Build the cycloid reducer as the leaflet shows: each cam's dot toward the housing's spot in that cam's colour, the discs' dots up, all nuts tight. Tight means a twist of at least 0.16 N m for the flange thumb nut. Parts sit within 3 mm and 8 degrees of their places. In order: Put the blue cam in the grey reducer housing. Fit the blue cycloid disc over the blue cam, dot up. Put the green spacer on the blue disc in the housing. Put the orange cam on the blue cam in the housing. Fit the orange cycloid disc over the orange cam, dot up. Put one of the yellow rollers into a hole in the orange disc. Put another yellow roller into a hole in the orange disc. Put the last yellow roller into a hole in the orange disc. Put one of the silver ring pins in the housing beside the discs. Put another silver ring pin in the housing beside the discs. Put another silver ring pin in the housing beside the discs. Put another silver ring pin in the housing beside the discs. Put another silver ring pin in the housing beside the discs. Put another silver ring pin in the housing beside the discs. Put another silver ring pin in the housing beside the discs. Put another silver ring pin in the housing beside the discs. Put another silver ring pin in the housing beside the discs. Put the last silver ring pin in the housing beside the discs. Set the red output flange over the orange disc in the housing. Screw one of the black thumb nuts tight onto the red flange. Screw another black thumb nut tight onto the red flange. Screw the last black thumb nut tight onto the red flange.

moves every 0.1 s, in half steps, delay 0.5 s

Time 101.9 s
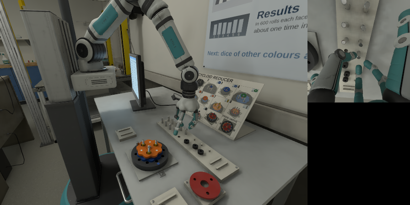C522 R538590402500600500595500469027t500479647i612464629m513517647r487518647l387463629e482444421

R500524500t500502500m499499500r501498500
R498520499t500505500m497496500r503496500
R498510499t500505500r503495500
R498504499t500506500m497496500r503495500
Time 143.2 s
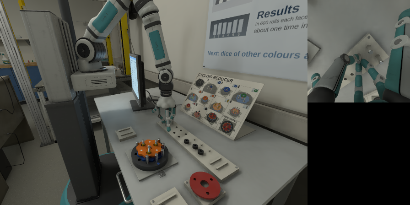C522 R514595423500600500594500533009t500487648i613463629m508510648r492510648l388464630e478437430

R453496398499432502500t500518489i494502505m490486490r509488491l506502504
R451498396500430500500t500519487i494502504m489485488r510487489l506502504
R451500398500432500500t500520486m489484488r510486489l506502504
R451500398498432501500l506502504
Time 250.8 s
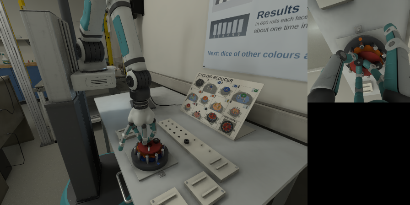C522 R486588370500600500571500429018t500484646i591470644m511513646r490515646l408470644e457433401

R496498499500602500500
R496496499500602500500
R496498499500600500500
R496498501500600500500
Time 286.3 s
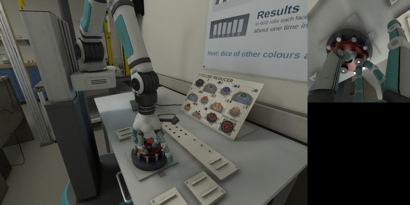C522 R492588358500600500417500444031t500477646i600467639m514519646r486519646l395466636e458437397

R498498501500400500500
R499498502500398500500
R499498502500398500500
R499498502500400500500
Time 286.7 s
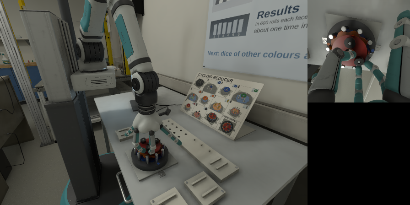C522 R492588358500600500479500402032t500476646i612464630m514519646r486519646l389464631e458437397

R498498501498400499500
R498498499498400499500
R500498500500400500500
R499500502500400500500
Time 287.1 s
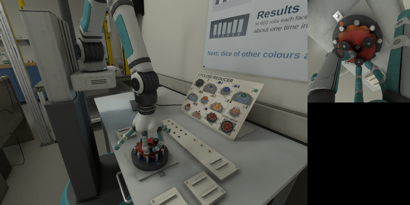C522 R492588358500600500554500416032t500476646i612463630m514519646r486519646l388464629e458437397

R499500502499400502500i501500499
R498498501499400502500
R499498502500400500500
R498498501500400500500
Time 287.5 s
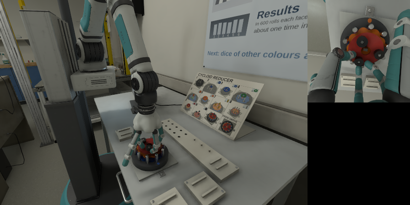C522 R492588358500600500597500477032t500476646i612463630m514519646r486519646l388464629e458437397

R498498501500400500500
R499498502500400500500i502499498
R500498500500400500500
R500498500500400500500
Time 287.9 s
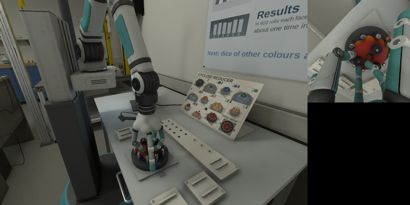C522 R492588358500600500586500552032t500476646i612464630m514519646r486519646l388464629e458437397

R498498501500408500500t500503500i501500499m498497500r502497500
R498498501498422499500t500504500r503496500
R499498502499448498500t500504500m497496500
R499498502501478498500t500504500m497496500r503496500
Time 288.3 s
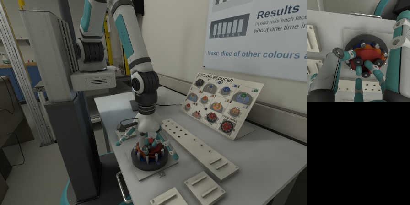C522 R492588358500600500525500597032t500476646i611464631m514519646r486519646l388464629e458437397

Rt500504500m497496500r503496500
R498498499500500500500t500499500m497496500r500499500
Rt500505497i501500499m497496497r503495497l501500501
R500500500500518500500t500514492i498500501m493490493r508489492l503501503
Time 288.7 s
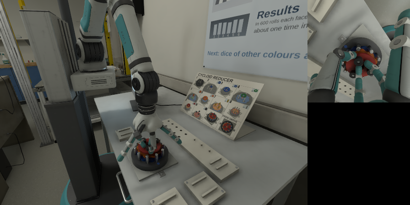C522 R492588358500600500458500591028t500478646i612464630m513518646r488517647l388464629e458437397

R500500500500548500500t500523486i495501504m489484487r513483487l506502505
R500498500500574500500t500522486i494502505m488483488r513483487l506502505
R499498502500590500500i495502504m487484488r512482487l506502505
R498498501500598500500i497501503l506502505
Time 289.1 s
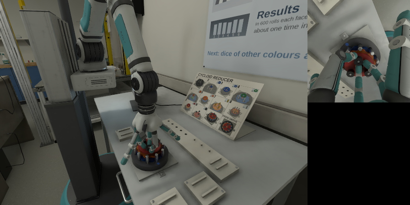C522 R492587358500600500449500586022t500480647i611464631m511515647r489515647l388464629e458436397

R498498501500600500500l506502504
R498498501500600500500i499500500l506502504
R498496501500600500500i498501501l506502504
R498496501500600500500i496501502l507502504
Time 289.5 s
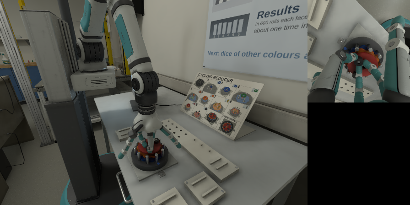C522 R492588358500600500497500600018t500483645i602467638m511513646r491514646l394466634e458437397

R498498501500600500500i495502503m486485487l507502504
R498498501500602500500i494502503r511481487l507502504
R498498501500602500500t500520487i495502503l506502503
R498498501500600500500
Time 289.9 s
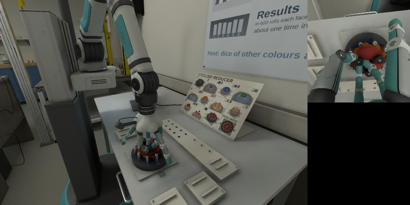C522 R492588358500600500560500580018t500483645i600467640m511513646r491514646l400468639e458437397

R498496501500600500500i496501502
R498496501500600500500
R498498501501600498500
R498498501501600498500
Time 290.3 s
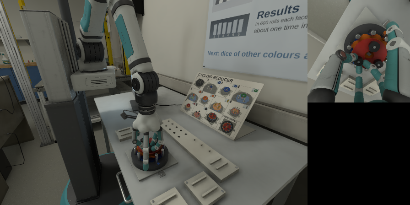C522 R492588358500600500599500515018t500483645i594469643m510513646r491514646l407470643e458437397

R498496501500600500500
R498498501500600500500
R499498502500602500500
R498496501500602500500
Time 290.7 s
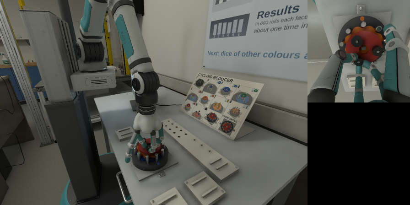C522 R492588358500600500581500442018t500483645i590470645m510513646r491514646l410471645e458437397

R498498501500600500500
R499498502500600500500
R499496502501600498500
R498498501501600498500
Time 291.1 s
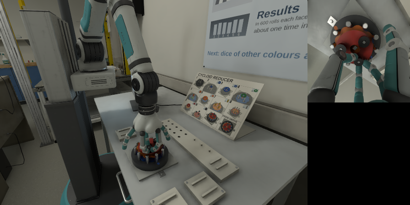C522 R492588358500600500518500402018t500483645i590470645m510513646r491514646l410471645e458437396

R498498501500600500500
R499496502500600500500
R499498502500600500500
R499498502500602500500i499501500m485485488r511481487
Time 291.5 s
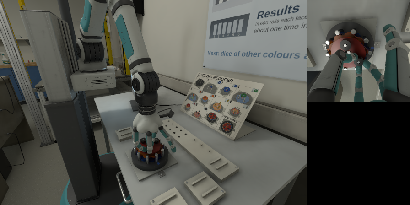C522 R492588358500600500444500417018t500483645i590470645m510513646r491514646l410471645e459437396

R499496502500598500500t500516491m489489491r508485491
R499496502498586499500t500505497i501500500m496496497r503495497
R499498502498570499500t500499500i501499500m501500500r500501500
R499498502500542500500
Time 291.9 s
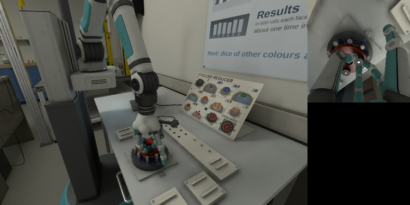C522 R492588358500600500402500480018t500483645i590470645m510513646r491514646l410471645e458437396

R498498499500510500500m500501500r499500500
R498498499500472500500t500500499r499500499
R499498502500442500500t500497499m501503499r498502499
R499498502500420500500
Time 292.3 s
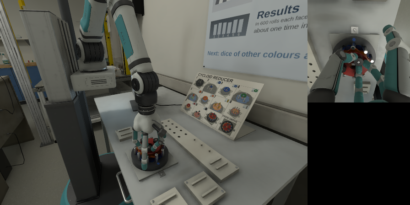C522 R492588358500600500412500547019t500482646i590471645m511514646r490515646l410471645e458437397

R498498501500404500500t500497500m502502499r499502500
R498498499500398500500t500499500i504499498r499502500l496499498
R499498502500398500500t500499501i513496493m501501501r498502501l487496492
R499498502500398500500i516495489m501501501l484495491
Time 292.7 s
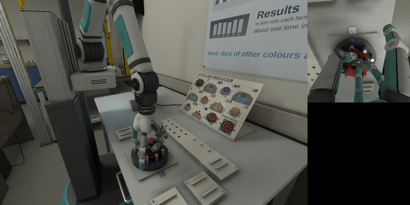C522 R492588358500600500410500544023t500481645i590470645m512515646r489516646l410471645e458437396

R499498502500398500500t500499501i515495489m501501501l486495491
R498498499500398500500t500499501l490497493
R498498499500398500500i507498494l492497493
R498498501500398500500m500501500
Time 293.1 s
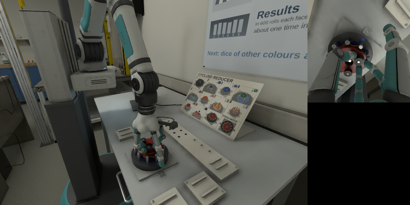C522 R492588358500600500404500473028t500478645i592470644m513518645r488518646l409471644e458437396

R499498502500398500500
R499498502500398500500i503499497
R499498502500398500500
R499498502500398500500
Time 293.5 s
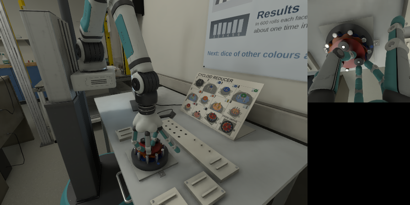C522 R492588358500600500451500413031t500476646i605466636m514518646r486519646l393465634e458437397

R500498500500398500500i504499497
R498498499500400500500i507498493
R498500501500408500500t500504500m498498500r502497500
R499498502498422499500t500505500m498497500r503496500
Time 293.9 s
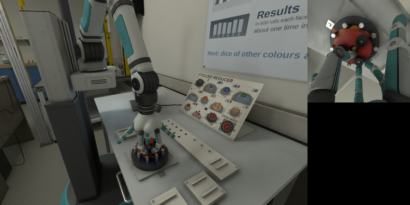C522 R492588358500600500527500404032t500476647i606465635m514519646r486519647l388463630e458437397

R499498502498448499500t500505500m498497500
R498498501500478500500t500505500m498496500r503496500
Rt500505500m497496500r503496500
Rt500499500r500499500
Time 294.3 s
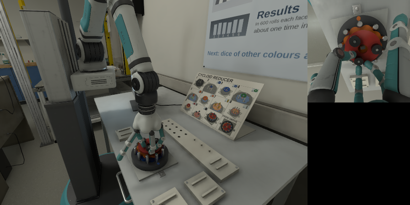C522 R492588358500600500586500449032t500476647i608465634m514519646r486519647l388463630e458437397

Rt500506497m497497498r503495497
R499500502500518500500t500515491i502499498m493490493r508488492l504502504
R499500502500542500500t500519489i498501502m491488491r510486490l506502505
R499498502500568500500i496501504l506502505
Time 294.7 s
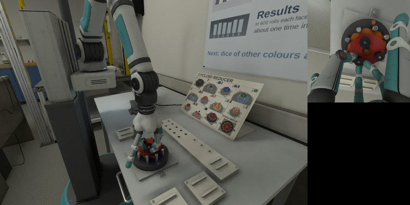C522 R492588358500600500598500479023t500482647i608465633m512516647r489516647l388463630e458437397

R500498500500590500500t500518490i495502504m491488492r510486491l506502505
R500498500500602500500t500520487i495501504m490486490r511484489l506502505
R498498501500604500500t500522486i495502504m489485489r512483488l506502505
R498498501501604498500t500523485m488484488r513482487l506502504
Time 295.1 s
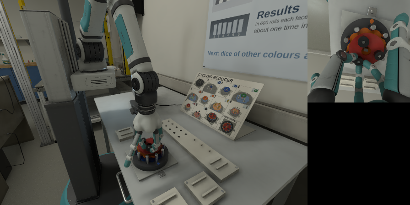C522 R492588358500600500595500469020t500483646i608465634m511514646r490515647l389464631e458437397

R500496500501604498500i498501501l505502503
R500496500500604500500r512482487
R499498502500602500500l505501503
R498496501500592500500l506502503
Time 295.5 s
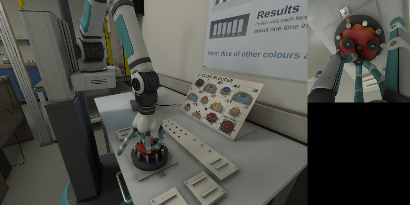C522 R492588358500600500554500416019t500483646i603467638m511514646r490514646l396466637e458437397

R498496499500576500500
R500498500498562499500
R500496500498552499500m486485488r510481488l504501502
R498496499500544500500
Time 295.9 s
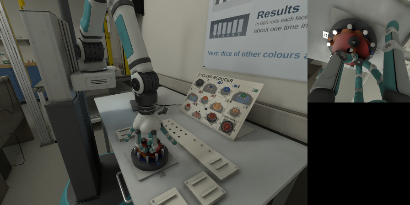C522 R492588358500600500477500403018t500484646i597469642m511514646r490514646l402469641e458437397

R498498501500538500500i504498497m484487488r508479487
R497498503500534500500
R498496501500530500500m483490489r507477487
R498496501500530500500
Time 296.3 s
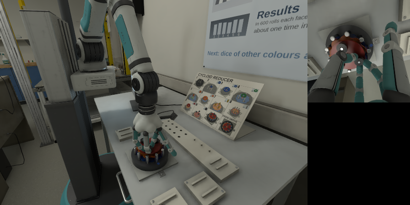C522 R492588358500600500426500432019t500484646i595469643m513512646r493516646l408470644e458437397

R498498501500528500500m481490489r506477487
R498498501500528500500
R498496501500528500500
R498496501500526500500t501523485m481491488r505477487
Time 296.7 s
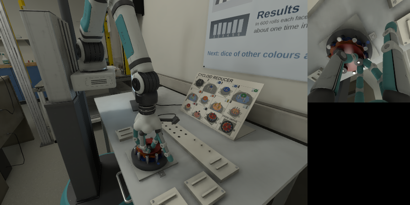C522 R492588358500600500412500452018t500484646i595469643m514511645r493517646l411471645e458437397

R498498501498524499500
R498498501498524499500t501523485m480491488r504476487
R498496501500524500500
R498496501500518500500t501523485
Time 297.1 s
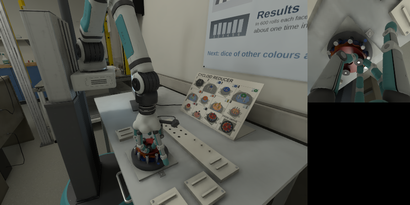C522 R492588358500600500404500471018t500484646i595469643m513511645r493516646l411471645e458437396

R498498501500510500500t501523485r503476486
Rt502523485m480491488
Rt502523485r503475486
Rt502523485m480492489
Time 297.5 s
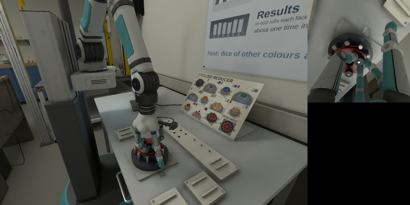C522 R492588358500600500401500489018t500484646i595469643m513511645r493516646l411471645e458437397

R498496501500508500500t502523485
R498498501500520500500t502523485
R498498501500528500500t502523485
R498496501500530500500t502523485r503475486
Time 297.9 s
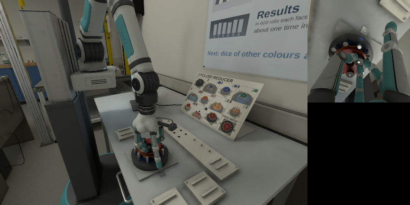C522 R492588358500600500400500495018t500484646i595469643m512512645r493516646l411471645e458437397

R498498501500522500500t502523485
R498498506500510500500t502523485m481493489r504474485
Rt502523485m482494490
Rt502523485r504473485
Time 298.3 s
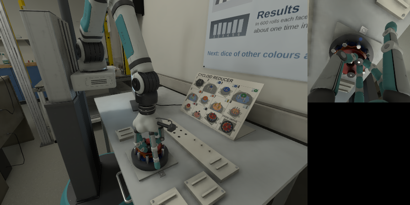C522 R492588358500600500400500503018t500483646i595469643m512512645r492515646l411471645e458437397

Rt502522486m485493491r506475485
Rt501511494i502499499m493496496r504489494
Rt500499500i501500500m499500500r500499500
Rm500501500r499500500
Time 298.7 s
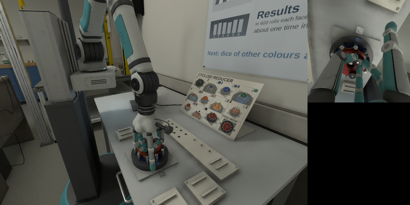C522 R492588357500600500401500515017t500484646i595469643m510511645r491516647l411471645e458437396

Rr498500500
Rt500500499m498501499
Rt500499499i503499498m499502499r498500499l497499499
Rt500495500i506498496m501506500r495503500l493498496
Rt500492500i512496491m502509500r493505499l487496492
Ri510497493m502510500r495504500l484495489
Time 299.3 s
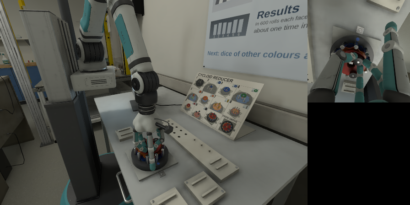C522 R492588358500600500401500516021t500481647i595469643m513512646r492518647l411471645e458437397

Rt500497500i513496490m502505501r498502500
Rm501501501l490497492
Ri506498495l493498494
Ri504499496l495498496
Ri504499496
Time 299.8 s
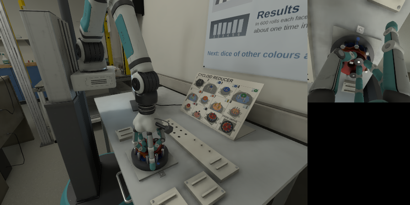C522 R492588358500600500401500516030t500477646i597468642m514517645r487520646l405469642e458437397

Rl498499498
Ri503499497
R498488501
R498474501
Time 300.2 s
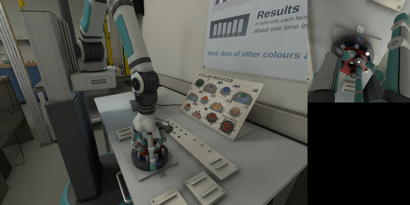C522 R492588358500600500401500516037t500474646i609465633m516522646r485522646l391465632e458437397

R498444501500498500500
R498410501500494500500t500499500m501501500r499500500
R497390505500476500500t500495500m503504500r497503500
R491388510500452500500t500492500m505506500r495506500
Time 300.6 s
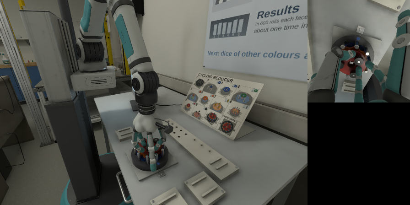C522 R492588358500600500401500516037t500474646i612464630m515521646r485522646l388463629e458437397

R488412513500426500500t500490500m506508500r494509500
R485446517500408500500t500489500m507509500r493510500
R485476519501400502500t500489500m507510500r493510500
R485492517501398502500t500489500m507510500r493510500
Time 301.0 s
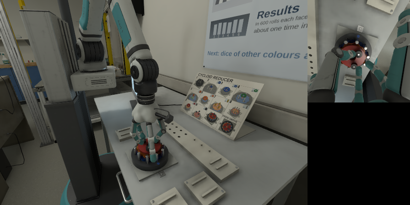C522 R492572358500600500401500511037t500473646i613464629m516522646r484522646l387463629e450426406

R485500517500396500500
R485500517500396500500
R485498519499398502500
R485498519500398500500
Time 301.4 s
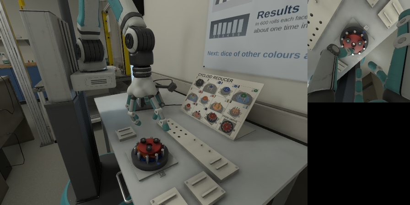C522 R490557361501600499408501462056t500463646i613464629m521529646r479529646l387463629e443420414

R485500519500396500500
R485500517500396500500
R485500517499398502500
R485498517499398502500
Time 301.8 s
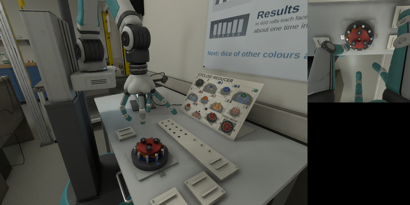C522 R486556365500600500462500407079t500453646i613464629m528538646r472538646l387463629e440419417

R485498517500402500500
R486498515500408500500
R489500511500430500500
R494500507500458500500
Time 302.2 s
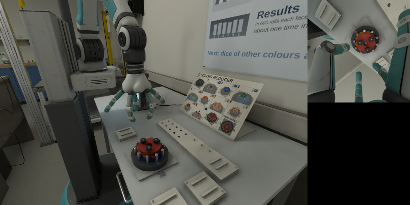C522 R483556369501600500540500408080t500452646i613463629m528539646r472539646l387463629e438417419

R497500503499482502500
R499498502499494502500
hold
hold
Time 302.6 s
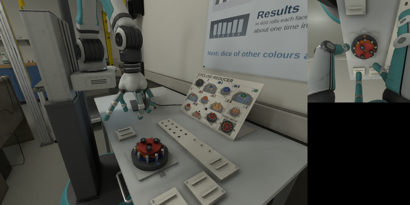C522 R480556372500600500592499460080t500452646i613463629m528539646r472539646l387463629e436416422

hold
hold
hold
R500502500
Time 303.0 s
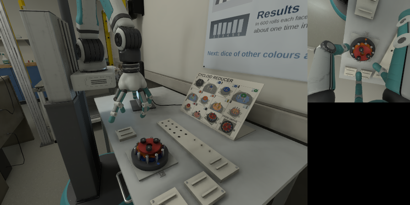C522 R479556373500600500598500479080t500452646i613463629m528539646r472539646l387463629e435416423

hold
hold
hold
hold
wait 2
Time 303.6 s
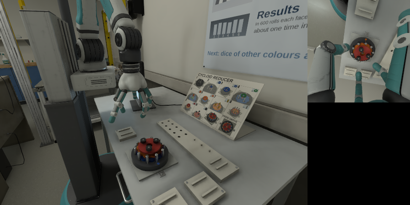C522 R479556373500600500598500479080t500452646i613464629m528539646r472539646l387463629e436416422

hold
hold
hold
hold
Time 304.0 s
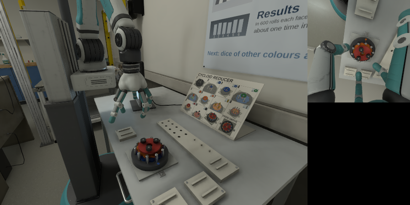C522 R479556373500600500598500479080t500452646i613464629m528539646r472539646l387463629e436416422

hold
hold
hold
hold
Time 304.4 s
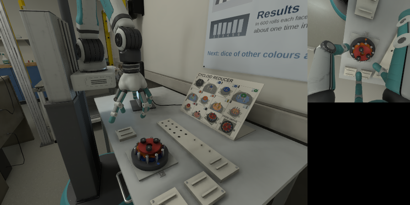C522 R479556373500600500598500479080t500452646i613464629m528539646r472539646l387463629e436416422

done
